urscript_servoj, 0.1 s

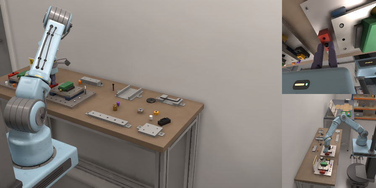R joints -14 48 34 93 -48 58 -127, 516 325 57, 0 0 -100, -12 -99 0, 14. Torso joints 530. Base. Camera -610 -850 743, 78 45 -43, 50 -87 0
servoj([-0.2485, 0.8299, 0.5928, 1.6151, -0.8446, 1.0194, -2.2245])
rq_move(204)
set_torso([0.530])
set_base([0.000, 0.000, 0.0000])

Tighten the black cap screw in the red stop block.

servoj([-0.2408, 0.8340, 0.6047, 1.6157, -0.8543, 1.0216, -2.2789])
